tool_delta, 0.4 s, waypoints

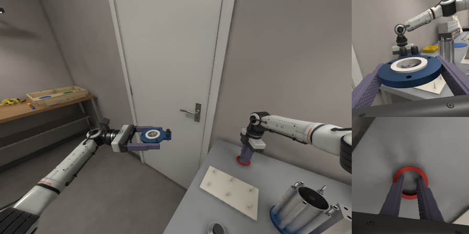R 372 519 457, 0 100 0, -3 0 -100, 26. L -74 318 399, 100 0 1, 1 0 -100, 100. Base. Camera 534, 0 48 88, 100 0 0

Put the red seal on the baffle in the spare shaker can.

R501508473500500503504 L501500500500500500490 B500500500
